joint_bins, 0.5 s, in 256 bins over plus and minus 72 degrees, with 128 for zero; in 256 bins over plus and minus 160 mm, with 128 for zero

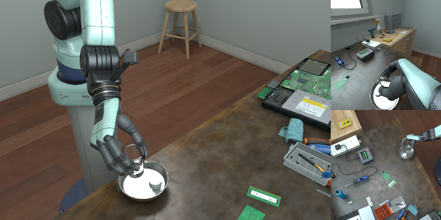R joints -51 29 -26 127 -1 -27 71, 489 251 93, 27 61 -74, 93 -38 3, 33, tips 15 21 124, 23 67 124, 6 71 125, -10 42 56, -22 42 51. Camera 935 335 540, -81 -4 -58, -4 100 -1

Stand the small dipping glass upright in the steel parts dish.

128 136 128 128 128 121 132 48 128 128 128 128 128 128 128 128 128 128 128 128 128 128 128
